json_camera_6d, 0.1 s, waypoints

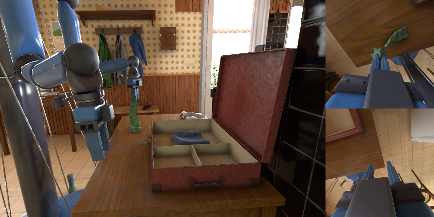R -156 107 458, 11 96 24, 0 24 -97, 40. L -174 -65 1140, 3 97 25, -45 24 -86, 8. Base. Camera 388, -2 -97 -24
{"right": {"position": [-0.156, 0.107, 0.458], "rotation": [0.994, -0.111, -0.025, 0.003, 0.244, -0.970], "gripper": 0.040}, "left": {"position": [-0.174, -0.065, 1.140], "rotation": [0.895, 0.089, -0.437, -0.446, 0.236, -0.864], "gripper": 0.008}, "base": [0.000, 0.000, 0.000]}

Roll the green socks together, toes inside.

{"right": {"position": [-0.157, 0.089, 0.454], "rotation": [0.993, -0.111, -0.025, 0.003, 0.244, -0.970], "gripper": 0.040}, "left": {"position": [-0.174, -0.081, 1.136], "rotation": [0.899, 0.084, -0.430, -0.437, 0.243, -0.866], "gripper": 0.008}, "base": [0.000, -0.001, 0.000]}
